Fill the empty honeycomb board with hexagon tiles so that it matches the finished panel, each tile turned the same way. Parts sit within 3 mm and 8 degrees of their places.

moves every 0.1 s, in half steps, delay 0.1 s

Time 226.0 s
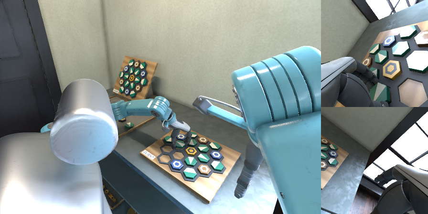C528 R548565306499600500582501557096t515488623i521606624m504606625e539569242 L527629405500600500406500467039t516480624i521426626m505426625e448606438

L500504500
L500502500
L500502500
L500504500
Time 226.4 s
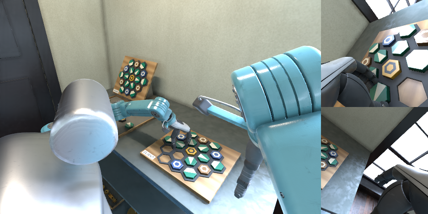C528 R548565306499600500582501557096t515488623i521606624m504606625e539569242 L527630405500600500406500467039t516480624i521426626m505426625e448607438

hold
hold
Lt500493499i500504499m500502499
Lt499500500i500500501m500500501
Lt500501500i500499500m500499500
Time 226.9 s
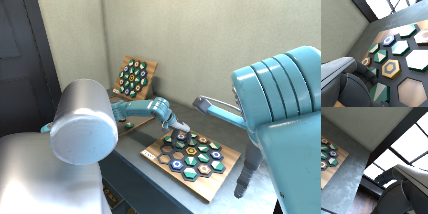C528 R548565306499600500582501557096t515488623i521606624m504606625e539569242 L527630405500600500406500467040t516481624i521426625m505426625e448607438

Lt500501500i500498500m500498500
Lt500501500i500497500m500497500
Lt500501500i500497500
Li500497500m500497500
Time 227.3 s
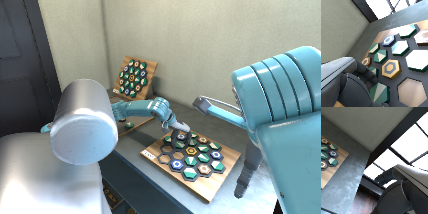C528 R548565306499600500582501557096t515488623i521606624m504606625e539569242 L527630405500600500406500467043t515483624i521425626m505424625e448607438

Li500497500
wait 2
L500496500i500498500m500498500
L498490500
L498480500
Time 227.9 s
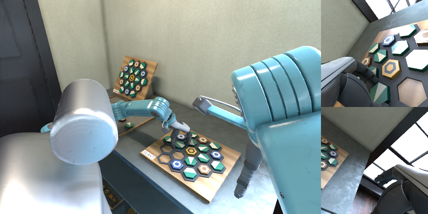C528 R548565306499600500582501557096t515488623i521606624m504606625e539569242 L527630405500600500406500467046t515483624i521422625m505423625e448607438

L498474500i500501500m500501500
L494476506500498500500
L486480514
L474486526500496500500
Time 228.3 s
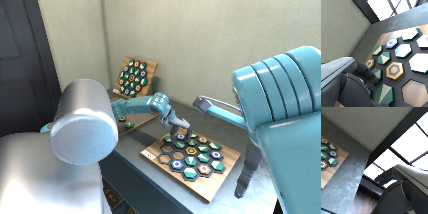C528 R548565306499600500582501557096t515488623i521606624m504606625e539569242 L525625406500600500406500466046t515484624i521422625m505422625e448604438

L464490536500494500500
L452494548500492500500e446496528
L441494557500492500500
L433494571500490500500
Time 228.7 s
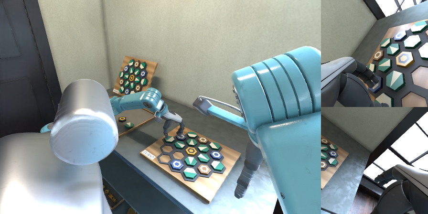C528 R548565306499600500582501557096t515488623i521606624m504606625e539569242 L517623414500600500407500462046t515484624i521423625m505423625e440604443

L425496579500488500500
L421498581500488502500
L421498577500488502500e402494513
L425498575500488500500
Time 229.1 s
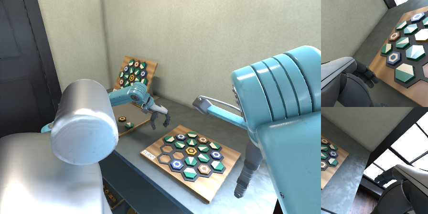C528 R548565306499600500582501557096t515488623i521606624m504606625e539569242 L500622431500600500411500455046t515484624i521423625m505423625e421604448

L427498575500488500500
L427500575500488502500
L425500575500488502500
L423498575500488500500
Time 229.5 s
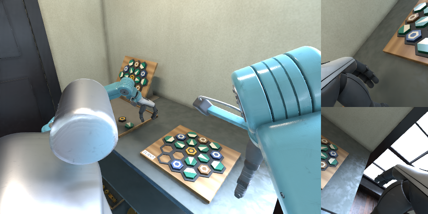C528 R548565306499600500582501557096t515488623i521606624m504606625e539569242 L484621447500600500415500447046t515484624i521423625m505423625e400603449

L423498575500488500500
L425498579500488500500
L427500581500488500500
L425500579500488500500
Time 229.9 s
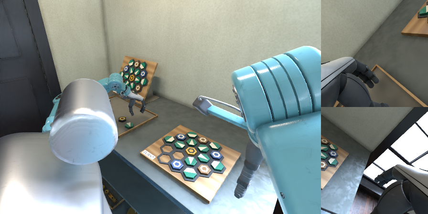C528 R548565306499600500582501557096t515488623i521606624m504606625e539569242 L468621464501600500420500440046t515484624i521423625m505423625e382600444

L423500575500488500500
L425500573500488500500
L425502573500488502500
L425504573502488502500
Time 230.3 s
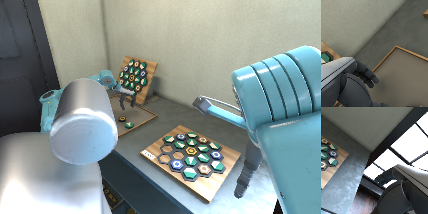C528 R548565306499600500582501557096t515488623i521606624m504606625e539569242 L452621480501600499426500433046t515484624i521423625m505423625e371596438

L423502573502488500500e476496484
Re498498498 L421504573500488500500
L423504577500488500500
L421502577502488500500
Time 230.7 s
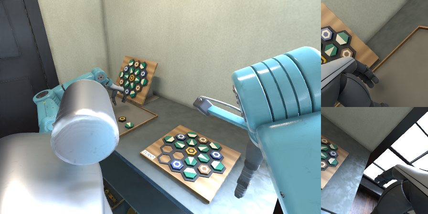C528 R549565306499600499582501557096t515488623i521606624m504606625e539569242 L435622496501600499432500427046t515484624i521423625m505423625e366595435

L423504575502488502500
L429504571500488502500
L433504567500488500500
L443506560502490500500
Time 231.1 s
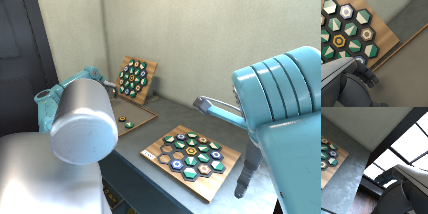C528 R548565306499600500582501557096t515488623i521606624m504606625e538569242 L419623512501600499439500421046t515484624i521423625m505423625e367595436

L456506552502492502500
L466506538
L474508528500496500500
L482510518502496500500
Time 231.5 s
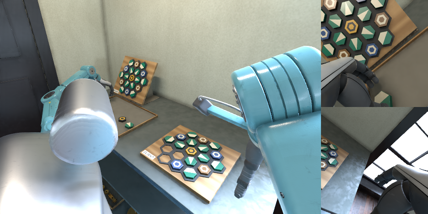C528 R548565306499600500582501557096t515488623i521606624m504606625e538569242 L409624522500600499443500418046t515484624i521423625m505423625e372597439

L490514510
L494516504
L498518502
L500516500
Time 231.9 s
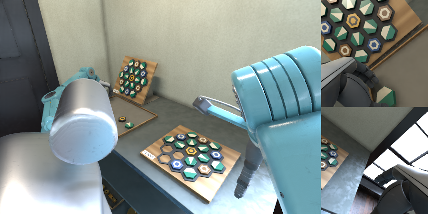C528 R548565306499600500582501557096t515488623i521606624m504606625e538569242 L407627524501600500444501417046t515484624i521423625m505423625e372597439

L500510500
hold
L500502500
hold
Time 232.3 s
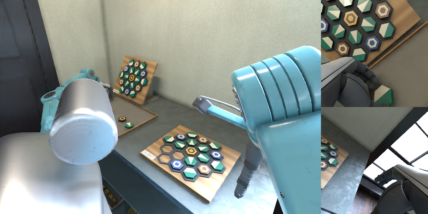C528 R548565306499600500582501557096t515488623i521606624m504606625e538569242 L407629524500600500444500417046t515484624i521423625m505423625e372597439

hold
Lt500502500i500498500m499498500
L500502500
L500504500
L500508500
L500510500
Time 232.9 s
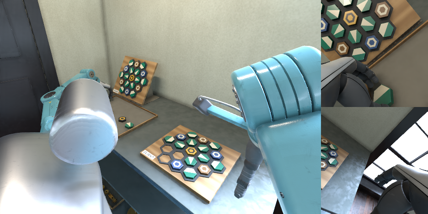C528 R548565306499600500582501557096t515488623i521606624m504606625e538568242 L407630524500600500444501417049t515485624i521421625m504421625e371597439

L498510500
L498510500
L500510500
L502508500
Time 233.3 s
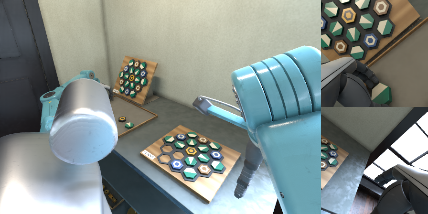C528 R548565306499600500582501557096t515488623i521606624m504606625e538569242 L407632524500600500444501417049t515485624i521421625m504421625e371597438

L500506500
L500506500
hold
hold
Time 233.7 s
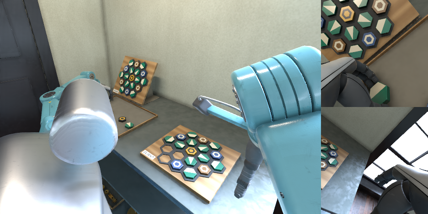C528 R548565306499600500582501557096t515488623i521606624m504606625e538569242 L407633524500600500444501417049t515485624i521421625m504421625e370597438

hold
L500498500
L500496500
hold
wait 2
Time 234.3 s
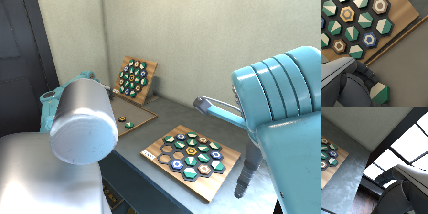C528 R548565306499600500582501557096t515488623i521606624m504606625e538569242 L407633524500600500444501417049t515485624i521421625m504421625e370597438

Lt500495500i500505500m500505500
hold
Lt500495500i500505500m500505500
Lt500499500i500505500m500505500
Lt500497500i500502500m500501500
Lt500492499i499504499m500501499
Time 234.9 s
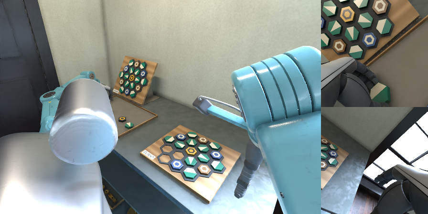C528 R548565306499600500582501557096t515488623i521606624m504606625e538569242 L407633524500600500444501417041t515483625i521426626m504426626e370597438

Lt501486498i499506499m500502499
Lt501486497i500507498m501503499
Lt501486497i500509498m501506499
Li500510498
Lm500506499
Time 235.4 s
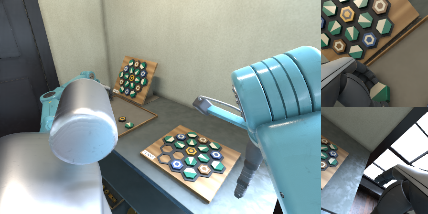C528 R548565306499600500582501557096t515488623i521606624m504606625e538569242 L407633524500600500444501417039t515480624i521426625m504426625e370597438

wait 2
L500494500
L500486500
L500476500
L502470498
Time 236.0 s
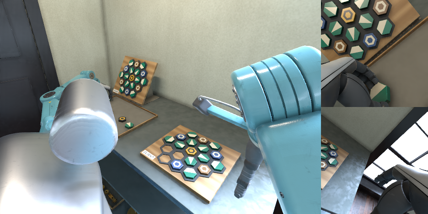C528 R548565306499600500582501557096t515488623i521606624m504606625e538569242 L407632524500600500444501417039t515481624i521427625m504426625e371597438

L506472492
L510476484500502500500
L520482472498504500500
L530486458498506500500e476494486
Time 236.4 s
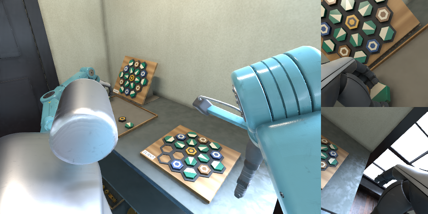C528 R548565306499600500582501557096t515488623i521606624m504606625e538568242 L409626522500600500443501418039t515481624i521427625m504426625e371596438

L541488442500508500500
L547488432500508500500
L557492422500510500500e470492478
L565496415498512500500
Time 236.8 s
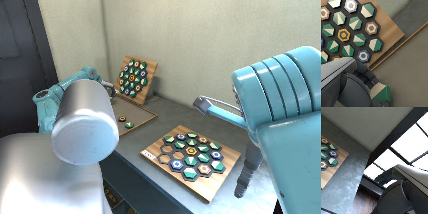C528 R548565306499600499582501557096t515488623i521606624m504606625e539569242 L417623511500600500439500421039t515481624i521427625m504426625e365594434

L567494411498512498500
L565494409498512500500
L565494411498512500500
L565494413498514500500
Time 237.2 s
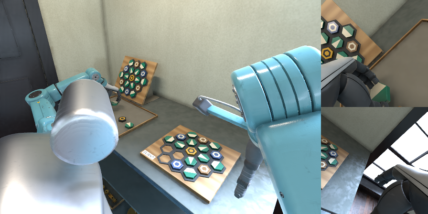C528 R548565306499600499582501557096t515488623i521606624m504606625e538569242 L431622492500600500433500426039t515481624i521427625m504426625e360593430

L567496413498514498500
L567496411500512498500
L567496411500512500500
L567494411498512500500
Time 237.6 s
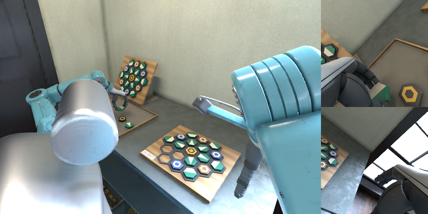C528 R548565306499600499582501557096t515488623i521606624m504606625e538569242 L445621473500600501426500433039t515480624i521427625m504426625e361593431

L565496413498512500500
L565498413498512500500
L565498411500512500500
L565500407500512500500e576520539
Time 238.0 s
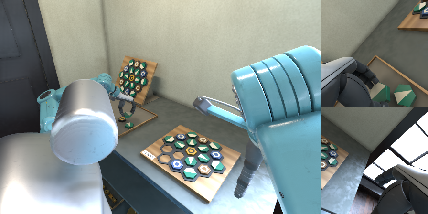C528 R548565306499600499582501557096t515488623i521606624m504606625e538569242 L459620454500600500420500439039t515480624i521427625m504426625e371596438

L565500405498512500500
L563498407498512498500
L565502411498514500500e610514529
L567500413500514500500
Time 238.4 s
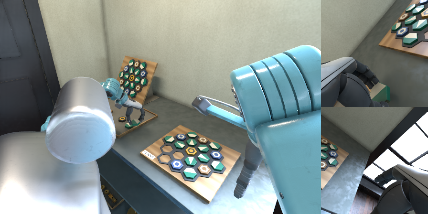C528 R548565306499600500582501557096t515488623i521606624m504606625e538568241 L471620436500600500416500446039t515480624i521427625m504426625e390601446

L567500413500512500500
L567500409500512500500
L567502409500512500500e620494487
L565504411498512500500e606478479
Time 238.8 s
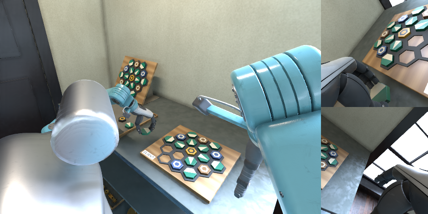C528 R548565306499600500582501557096t515488623i521606624m504606625e539569242 L485620417500600500411500454039t515480624i521427625m504426625e416602449

L561504417498512498500
L559506425500510498500e582476471
L551508434500508500500e566470473
L541508442500508498500
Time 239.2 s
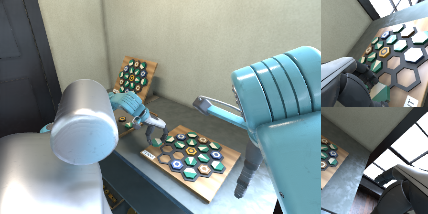C528 R548565306499600499582501557096t515488623i521606624m504606625e538569242 L501621397500600500407500462039t515480624i521427625m504426625e438598444

L532510456498508498500
L524508468
L514510478500502500500
L506516488500502500500
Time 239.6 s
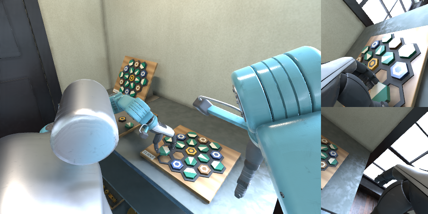C528 R548565306499600499582501557096t515488623i521606624m504606625e539569242 L508623387500600499406500467039t515480624i521427625m504426625e448596439

L502518496
L502518498
L500514500
L498512500
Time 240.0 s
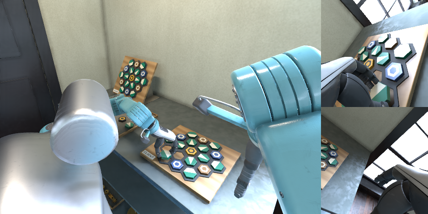C528 R548565306499600500582501557096t515488623i521606624m504606625e538569242 L509626385500600500405500467039t515480624i521427625m504426625e449598438

hold
hold
hold
L500500500
L500502500502502500500
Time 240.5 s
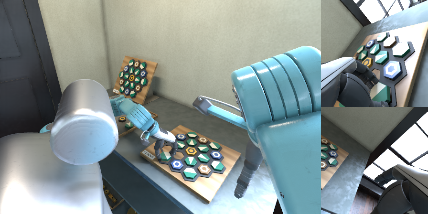C528 R548565306499600500582501557096t515488623i521606624m504606625e538569242 L509628385500600499405500468039t515480624i521427625m504426625e449599438

L500502502
L500504502500502500500
Le494496502
L500504500
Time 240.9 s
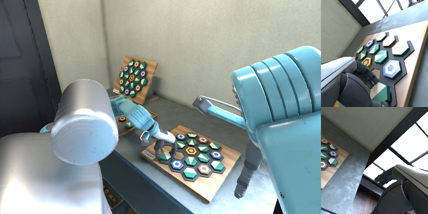C528 R548565306499600500582501557096t515488623i521606624m504606625e538569242 L509629385500600500405500469039t515480624i521427625m504426625e449600438

L500504498
hold
L500502500
hold
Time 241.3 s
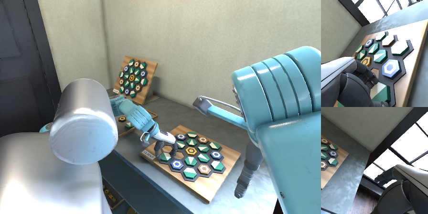C528 R548565306499600500582501557096t515488623i521606624m504606625e538569242 L509630385500600500405500469039t515480624i521427625m504426625e448599438

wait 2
Lt501493499i500504499m500503499
Lt500499500i500501500m500501500
Lt500501500i500499500m500499500
Lt500501500i500498500m500498500
Lt500502500i500498500m500497500
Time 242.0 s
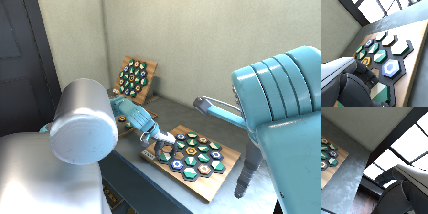C528 R548565306499600500582501557096t515488623i521606624m504606625e538568242 L509630385500600500405500469042t515482624i521426625m504425625e448599439

L500502500t500502500i500497500m500497500
Lt500502500
Lm500498500
Lm500498500
Lm500498500
Lm500498500
hold
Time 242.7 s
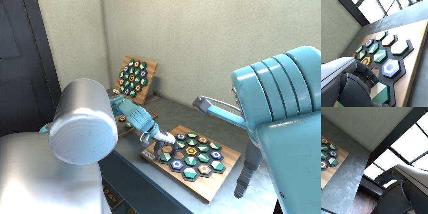C528 R548565306499600500582501557096t515488623i521606624m504606625e538568242 L509630385500600500405500469048t515485624i522423625m504421625e448599439

hold
L500494500
L500488500
L500478500m500501500
L500474502
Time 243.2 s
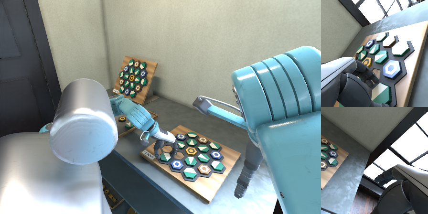C528 R548565306499600500582501557096t515488623i521606624m504606625e538569242 L509628385500600500405500469048t515485624i522422625m504421625e448599438

L498476510500498500500
L494480520500496500500
L490484534500492500500
L484488548500490500500
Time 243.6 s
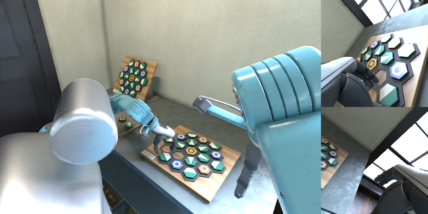C528 R548565306499600500582501557096t515488623i521606624m504606625e538568242 L508623388500600500406500467048t515485624i522422625m504422625e447596439

L475494564500486500500
L465496576500482500500
L457496586500480500500e420500529
L453494594500478500500
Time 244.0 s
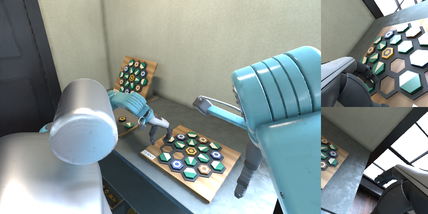C528 R548565306499600500582501557096t515488623i521606624m504606625e538569242 L502622402500600500410500456048t515485624i522422625m504422625e436597444

L451494592500478500500
L447496586502478502500
L443500582502478502500
L437500577500476500500
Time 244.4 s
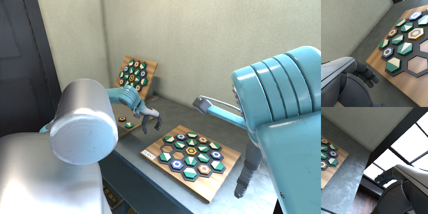C528 R548565306499600500582501557096t515488623i521606624m504606625e538569242 L491621422500600500418500442048t515485624i522422625m504422625e417597449

L433502573500476500500
L433502569500478502500
L433506561500480502500
L436506553502480500500
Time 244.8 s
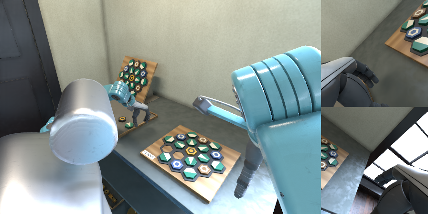C528 R548565306499600500582501557096t515488623i521606624m504606625e538569242 L477621437500600500429500429048t515485624i522422625m504422625e398598448

L442508543502482500500
L450506536500486500500
L460508524500490500500
L470510516500492502500
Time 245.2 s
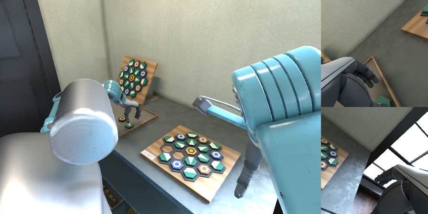C528 R548565306499600500582501557096t515488623i521606624m504606625e538569242 L465623446501600500438500421048t515485624i522422625m504422625e383598444

L480514510500494502500
L488518508
L494520504
L500518500
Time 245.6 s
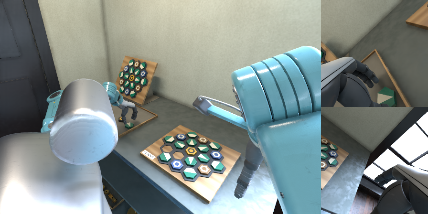C528 R548565306499600500582501557096t515488623i521606624m504606625e538569242 L461626448500600500441500419048t515485624i522422625m504422625e377598442

L500514498
L500510500
L500506500
hold
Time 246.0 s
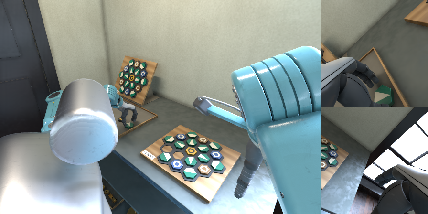C528 R548565306499600500582501557096t515488623i521606624m504606625e538569242 L461629448500600500441500419048t515485624i522422625m504422625e376598441

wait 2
Lt500502500i500498500m500498500
L500504502500498498500
L500508502m500499500
L498510500
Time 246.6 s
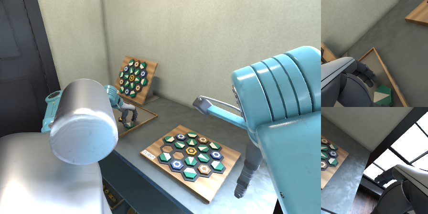C528 R548565306499600500582501557096t515488623i521606624m504606625e538569242 L461630448500600500442500419051t515486624i522421625m504420625e375598441

L500510500
L500510500
L500510500
L500508500
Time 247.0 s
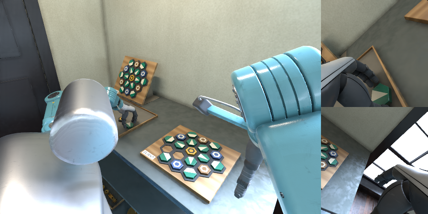C528 R548565306499600500582501557096t515488623i521606624m504606625e538569242 L461632448501600500442500419051t515486624i522421625m504420625e375598441

L500506500
L500504500
hold
L500502500
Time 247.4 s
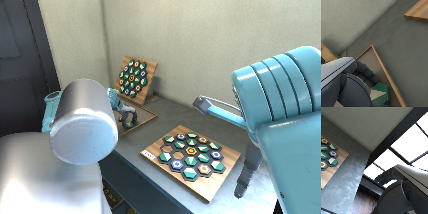C528 R548565306499600500582501557096t515488623i521606624m504606625e538569242 L461633448500600500442500419051t515486624i522421625m504420625e374598441

hold
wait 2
Lt500495500i500505500m500505500
hold
Lt500495500i500505500m500505500
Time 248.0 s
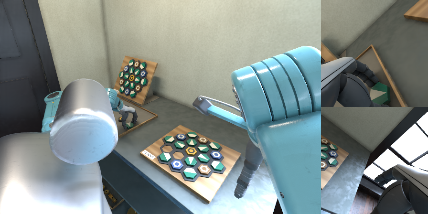C528 R548565306499600500582501557096t515488623i521606624m504606625e538569242 L461633448501600500442500419049t515486624i522422625m504421625e374598440

Lt500496500i500505500m500505500
Lt500501500i499500500m500505500
Lt500496500i499502500m500501500
Lt500490498i500504499
